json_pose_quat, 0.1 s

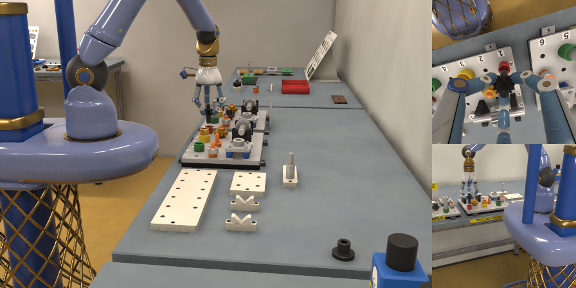R 339 305 91, 0 0 -100, 71 71 0, 25, tips 0 -20 146, 18 10 146, -18 10 145. Base. Camera 578 -1182 446, -14 94 -30, 99 14 -1
{"arm": {"position": [0.339, 0.305, 0.091], "rotation": [0.000, 0.382, 0.924, -0.001], "gripper": 0.025, "thumb": [0.000, -0.020, 0.146], "index": [0.018, 0.010, 0.146], "middle": [-0.018, 0.010, 0.145]}, "base": [0.000, 0.000, 0.000]}

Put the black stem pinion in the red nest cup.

{"arm": {"position": [0.339, 0.305, 0.088], "rotation": [-0.002, 0.382, 0.924, -0.001], "gripper": 0.010, "thumb": [0.000, -0.003, 0.138], "index": [0.000, -0.003, 0.135], "middle": [0.000, -0.003, 0.135]}}
